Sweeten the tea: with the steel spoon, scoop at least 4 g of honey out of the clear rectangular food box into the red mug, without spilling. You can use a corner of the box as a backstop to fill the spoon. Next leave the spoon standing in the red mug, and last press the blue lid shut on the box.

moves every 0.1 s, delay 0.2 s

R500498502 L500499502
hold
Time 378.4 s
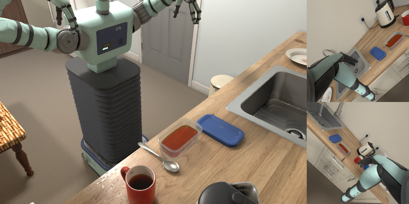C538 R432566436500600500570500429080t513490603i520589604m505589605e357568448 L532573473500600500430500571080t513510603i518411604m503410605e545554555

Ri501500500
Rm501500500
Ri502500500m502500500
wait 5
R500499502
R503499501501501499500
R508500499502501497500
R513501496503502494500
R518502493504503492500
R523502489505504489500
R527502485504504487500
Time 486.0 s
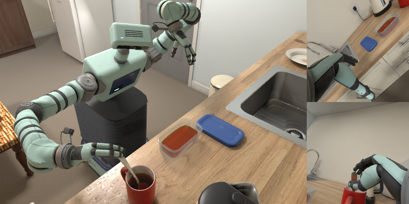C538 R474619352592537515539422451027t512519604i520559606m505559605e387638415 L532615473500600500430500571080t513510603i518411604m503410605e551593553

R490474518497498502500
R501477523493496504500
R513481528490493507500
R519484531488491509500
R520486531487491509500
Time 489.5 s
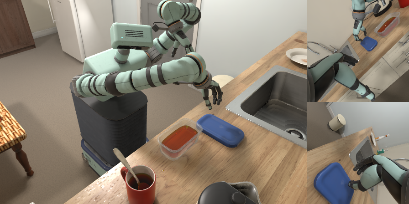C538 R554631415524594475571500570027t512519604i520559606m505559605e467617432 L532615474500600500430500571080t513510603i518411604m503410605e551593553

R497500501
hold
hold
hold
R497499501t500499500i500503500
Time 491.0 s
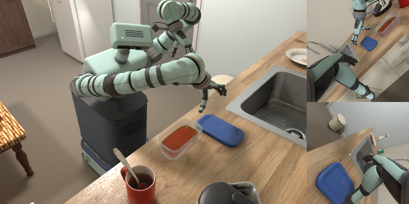C538 R553631415524594475571500570080t513470590i518610590m503610591e466618431 L532615474500600500430500571080t513510603i518411604m503410605e551593553

hold
hold
hold
hold
R500506500t500501501i500499501m500498501
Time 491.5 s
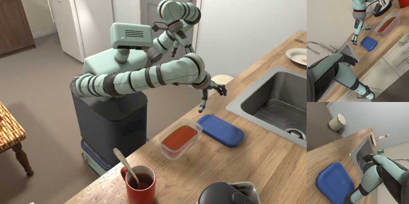C538 R553631415524594475571500570080t513469589i518610590m503611591e466618431 L532615474500600500430500571080t513510603i518411604m503410605e551593553

R502515498501500501500t500504504i500495504m500494504
R503522496t500504504
R504526495501500501500t500504503i500495504m500495504
R504526495501500501500t500503502i500496504m500496504
R504525496501500501500i500496503m500497503
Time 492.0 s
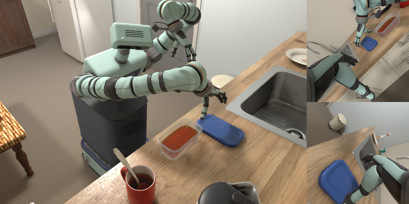C538 R555641412523595477571500570080t513473593i518605594m503605595e467623429 L532615474500600500430500571080t513510603i518411604m503410605e551593553

R503520497t500502502
R501515499t500503502
R500513500t500501500i500498501m500498501
R499510500t500506503i500494503m500496502
R498505501t500501500i501500500m500499500
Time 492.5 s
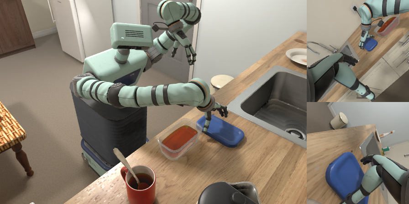C538 R558652410522595478571500570080t513477596i517600597m503602598e468629428 L532615474500600500430500571080t513510603i518411604m503410605e551593553

Ri500502499m500501499
Rt500498499
hold
hold
hold
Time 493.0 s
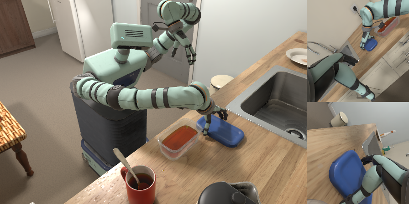C538 R558654410522595478572500570080t513478596i518600597m503601598e468629427 L532615474500600500430500571080t513510603i518411604m503410605e551593553

hold
hold
hold
hold
hold
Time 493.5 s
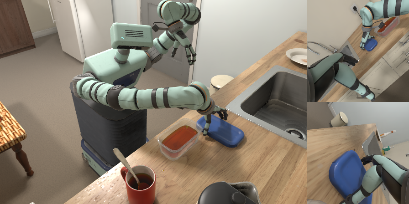C538 R558654410522595478571500570080t513477596i517600597m503601598e468629427 L532615474500600500430500571080t513510603i518411604m503410605e551593553

Rt500502502i500497502m500497502
Rt500509506i500492506m500492506
Ri500495504m500498502
Rt500509503i500494502m500497500
Rt500505501i500496501m500500499
